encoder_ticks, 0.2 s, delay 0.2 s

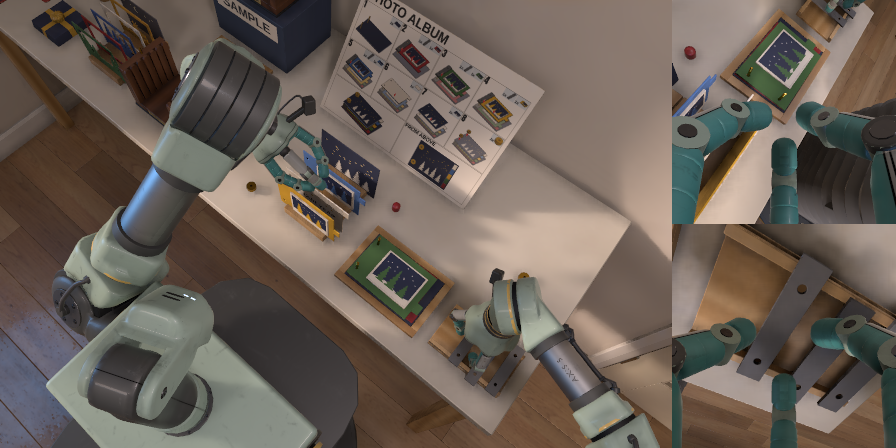R joints 96 52 -102 120 -121 98 -52, 424 -243 848, 0 0 -100, -1 -100 0, 41, tips 0 -29 147, 25 14 146, -25 14 146. L joints 145 -16 143 127 45 103 139, 408 138 1035, 17 -72 -67, -38 -67 63, 19, tips 0 18 147, 15 -9 147, -15 -9 147. Torso joints 283. Base. Camera 84 -161 1802, 33 26 -91, 65 -76 2
3135,2639,891,3413,674,3164,1458,41,0,-29,147,25,14,146,-25,14,146,3698,1863,3675,3498,2556,3224,3632,19,0,18,147,15,-9,147,-15,-9,147,283,0,0,2048

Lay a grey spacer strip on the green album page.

3117,2637,886,3409,662,3149,1465,41,0,-29,147,25,14,146,-25,14,146,3698,1863,3675,3498,2556,3224,3632,20,0,18,147,16,-9,147,-16,-9,147,283,0,0,2048
